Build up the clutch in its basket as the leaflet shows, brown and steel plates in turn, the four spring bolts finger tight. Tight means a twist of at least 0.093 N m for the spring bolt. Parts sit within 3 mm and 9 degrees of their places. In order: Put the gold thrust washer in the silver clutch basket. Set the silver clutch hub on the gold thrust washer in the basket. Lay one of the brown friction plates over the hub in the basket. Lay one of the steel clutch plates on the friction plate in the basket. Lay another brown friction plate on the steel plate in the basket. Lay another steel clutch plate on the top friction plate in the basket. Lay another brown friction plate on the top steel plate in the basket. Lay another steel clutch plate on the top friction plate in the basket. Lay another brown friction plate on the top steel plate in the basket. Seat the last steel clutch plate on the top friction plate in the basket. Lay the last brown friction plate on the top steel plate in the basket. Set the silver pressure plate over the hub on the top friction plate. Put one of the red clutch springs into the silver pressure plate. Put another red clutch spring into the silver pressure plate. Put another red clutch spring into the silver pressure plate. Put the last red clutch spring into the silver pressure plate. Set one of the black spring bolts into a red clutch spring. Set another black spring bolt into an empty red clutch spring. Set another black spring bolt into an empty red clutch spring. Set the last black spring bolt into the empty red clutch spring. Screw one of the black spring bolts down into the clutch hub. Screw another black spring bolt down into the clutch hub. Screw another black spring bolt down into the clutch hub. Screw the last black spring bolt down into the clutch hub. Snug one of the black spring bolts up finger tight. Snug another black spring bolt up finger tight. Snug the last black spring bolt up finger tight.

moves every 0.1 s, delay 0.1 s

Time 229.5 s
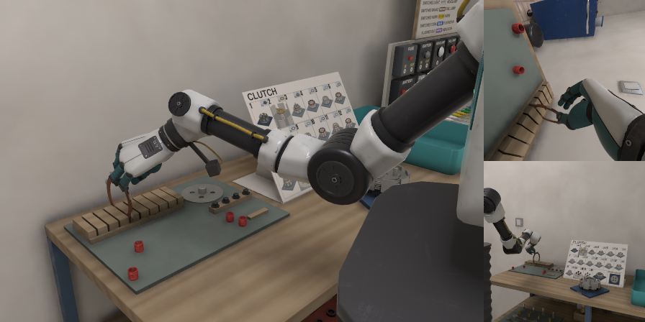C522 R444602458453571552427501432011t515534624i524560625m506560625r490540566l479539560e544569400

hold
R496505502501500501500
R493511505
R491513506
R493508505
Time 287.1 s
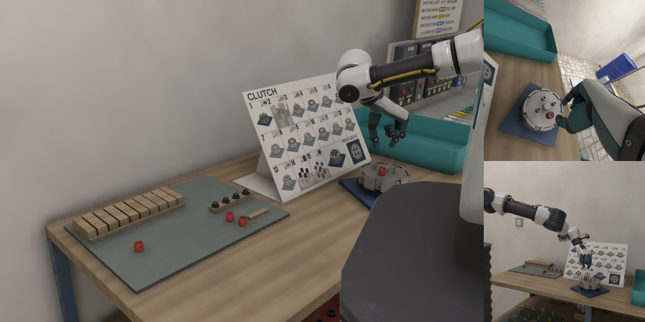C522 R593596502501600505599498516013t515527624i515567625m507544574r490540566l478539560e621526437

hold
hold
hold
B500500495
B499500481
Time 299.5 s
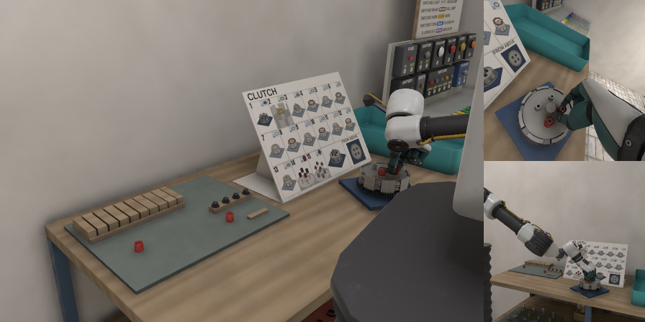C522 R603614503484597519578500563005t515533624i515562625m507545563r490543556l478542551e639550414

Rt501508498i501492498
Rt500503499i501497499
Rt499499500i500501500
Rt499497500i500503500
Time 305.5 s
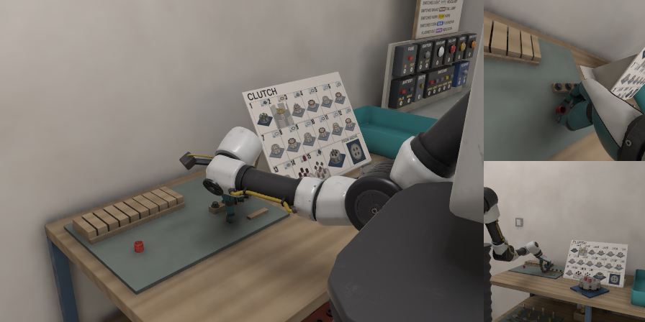C522 R497627468499600500491500600007t515531625i516562626m506543574r490540566l478539559e556576386

Rt501511496i502490496m500500497r500500497l501500497
Rt501512496i502489496
Rm500500497r500500497l501500497
Rt501511497m500500497r500500497
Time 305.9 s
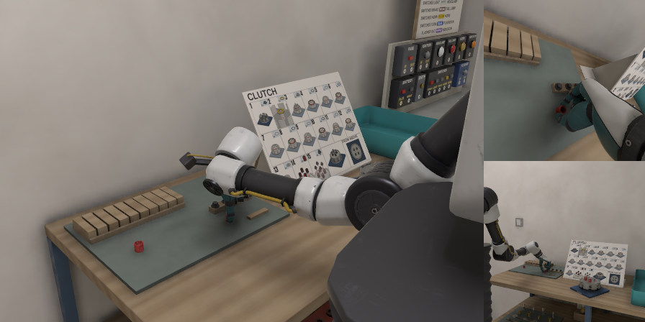C522 R497627468499600500491500600005t515532624i516561625m506543572r490540563l479539557e556576386

Rm500500497l500500498
Rm500500497r500500497l500500498
R501496498
R501486499i501490497m500500497r500501497l500501498
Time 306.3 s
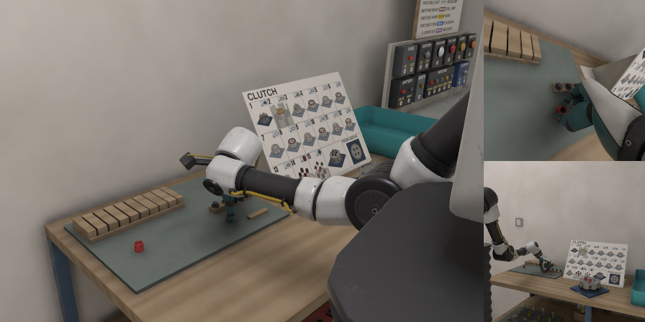C522 R497627468499600500491500600006t515531624i516560625m506544568r490540560l479539554e556576386

R503476500500501499500
R516469507500508498500m500500497l500501498
R534470515499515497500m500500497r499501499l500501499
R550475523499522496500
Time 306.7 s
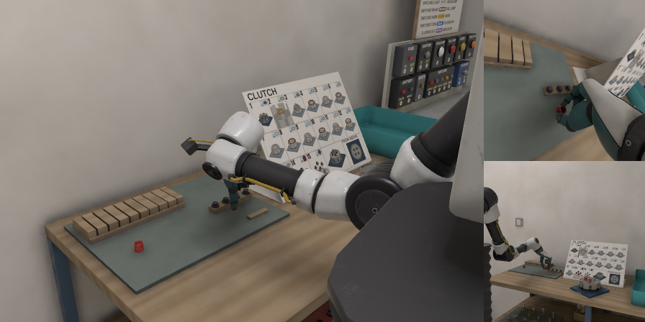C522 R501618470501600500498500600006t516532624i515561625m506544565r490541557l479540552e556576387

R558481527499526495500
R561484529500528494500m500501499r500501499l500501499
R561485530500527494500
R561487532500527494500
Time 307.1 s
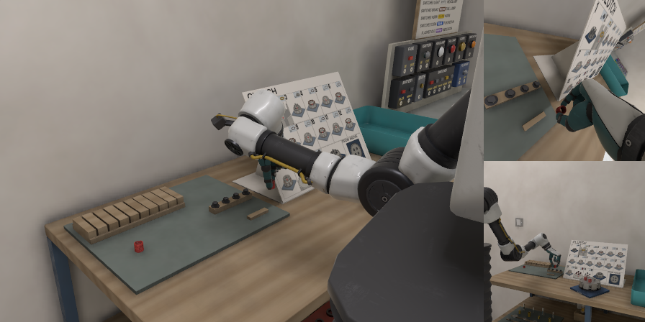C522 R524611481507600498533500594006t516532624i515561625m506544563r490542557l478542551e563575396

R562487533499527495500
R561488532500526496500
R562489531500526497500
R563488528501526499500
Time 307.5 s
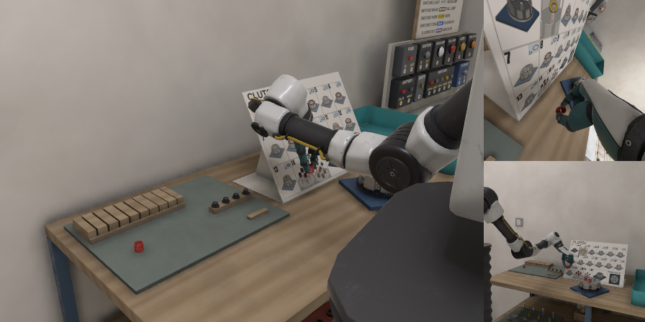C522 R549607494511599494565498576006t516532624i515561625m506545563r490542556l478542551e571570409

R564487526502527500500
R565487524504527502500
R565488523505526503500
R564490520506524504500
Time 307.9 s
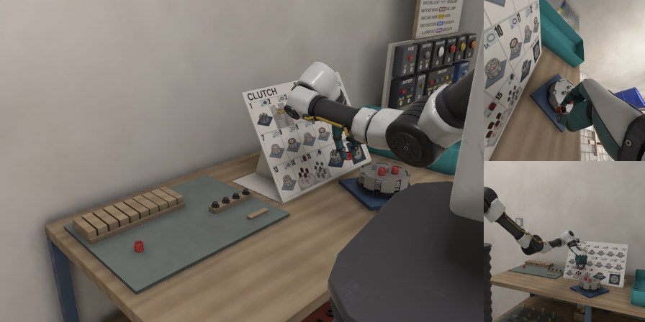C522 R575603505507600493588497547006t516532624i515561625m506545563r490542556l478542551e581562421

R562493517506523504500
R549500511505518503500
R536507507503513502500
R517512502502506501500
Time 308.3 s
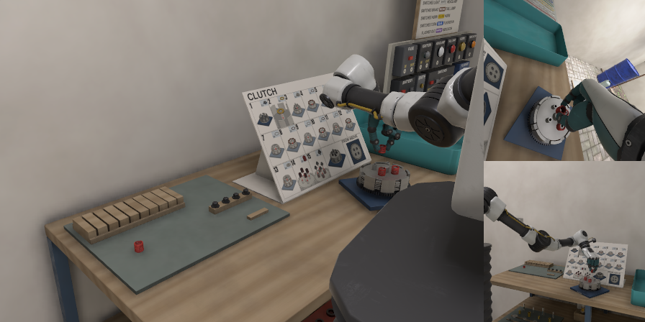C522 R597602512500600499598500519006t516532624i515561625m506545563r490542556l478542551e592555428

R506511500
R500507498
hold
hold
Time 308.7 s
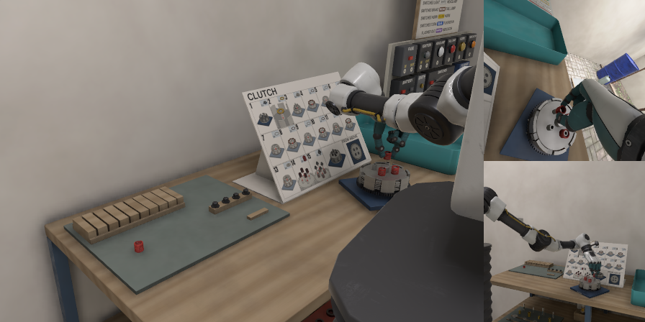C522 R600607513500600500599500516006t516532624i515561625m506545563r490542556l478542551e592555428

R500498498
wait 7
R500498497
hold
R501497497
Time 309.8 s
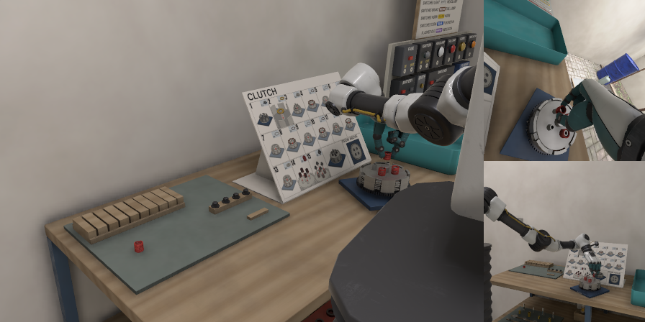C522 R600607513500600501599500516006t516532624i515561625m506545563r490542556l478542551e592555428

hold
hold
R500498498
R501499498502500500500
R502501498505500500500
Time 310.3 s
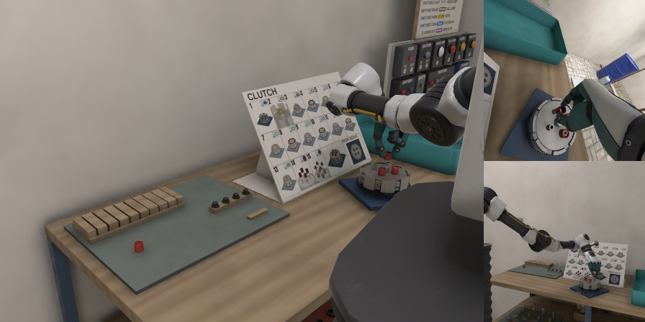C522 R600607513500600501599500516006t516532624i515561625m506545563r490542556l478542551e593555428

R503502498506500500500
hold
hold
hold
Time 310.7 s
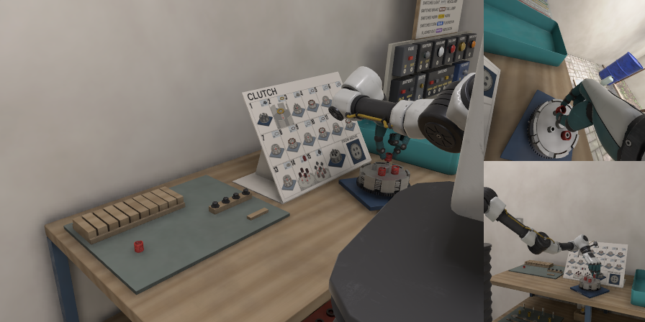C522 R601608513500600506599499516006t516532624i515561625m506545563r490542556l478542551e596557426

hold
hold
R500499498
R500501498
R500503498
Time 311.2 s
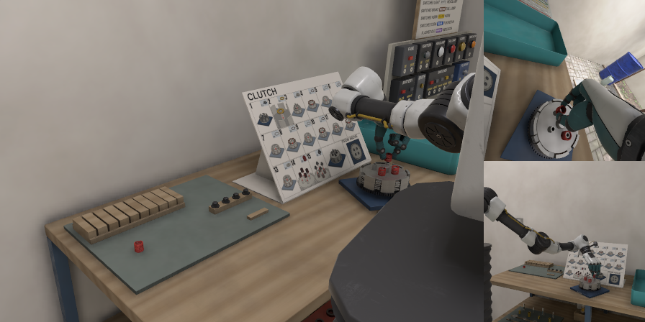C522 R601608513500600506599499516006t516532624i515561625m506545563r490542556l478542551e596557426

R500503498
R500503498
R500503498
R500504499
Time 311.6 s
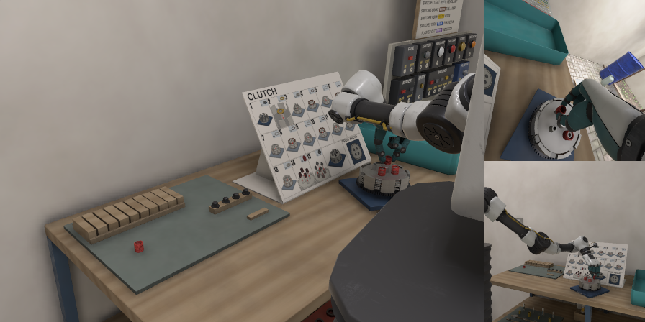C522 R601611513500600506599499516006t516532624i515561625m506545563r490542556l478542551e595558426

R500504499
R500503498
R500503498
R500502498
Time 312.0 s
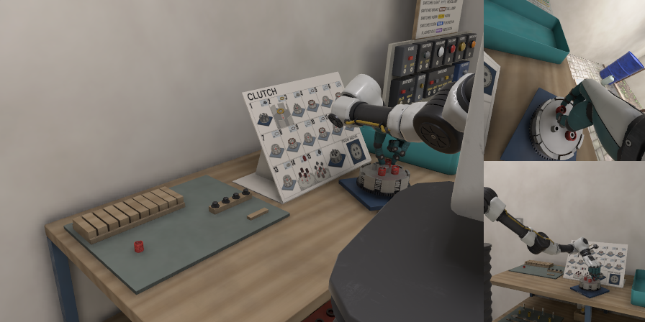C522 R601613513500600506599499516006t516532624i515561625m506545563r490542556l478542551e594558426

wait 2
Rt500508498i501492498r500501500
R500499498t500503499i500497499
Rt500499500i500501500r500499500
Rt500497500i500503500r500499500
Rt500497500i500503500
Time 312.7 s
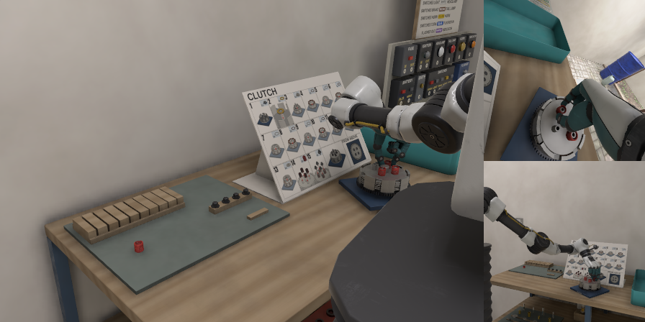C522 R601614513500600507599499516007t515531624i515562625m506545563r490543556l478542551e593558426

hold
Ri500502500m500499503r500499502l500499502
Rm500500504r500499504l500499503
Rm500498506l501498506
Rm500500507r500499506l500499504
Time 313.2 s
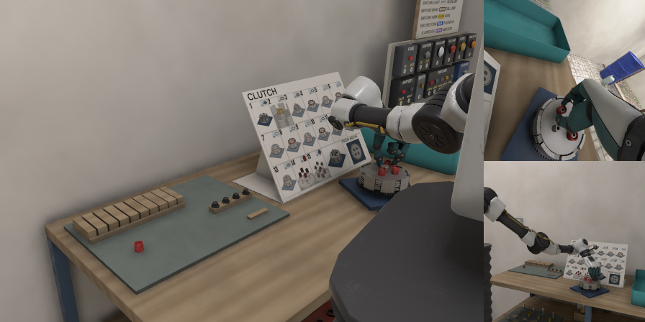C522 R601614513500600506599499516012t515528624i515566625m506544565r490541558l478541552e593558426

Rm500500504l500500502
Rm500501504r500500504l500500502
Rr500500502
Rr500500502
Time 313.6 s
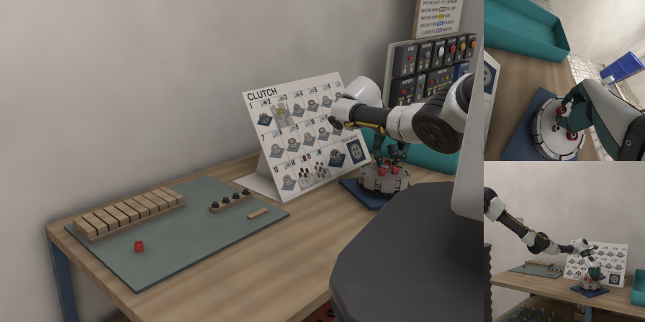C522 R601614513500600506599499516012t515528624i515566625m506544572r490540565l478540557e593558426

R498490497500499500500m500500502l501500501
R494478496500498499500
R480471492498491498500l500500501
R459474483494480496500l500499501
